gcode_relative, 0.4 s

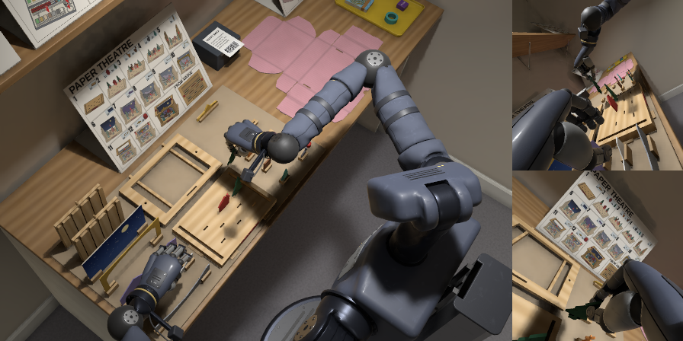R 545 -109 980, 24 -12 -97, 97 -3 24, 0, tips 15 38 124, 16 52 126, 7 44 65, -10 42 58, -22 41 52. L 447 218 947, 10 -53 -84, -17 83 -54, 31, tips 15 -24 124, 21 -70 126, 4 -70 126, -12 -71 122, -27 -72 109. Base. Camera 83 539 2194, 27 -45 -85, -80 -60 7

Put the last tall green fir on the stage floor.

T1 G91 G1 X-21.9 Y92.0 Z-9.1 A-2.0 B-5.9 C-1.2 S0.0
T2 G91 G1 X0.0 Y0.0 Z0.0 A0.0 B0.0 C0.0 S31.1
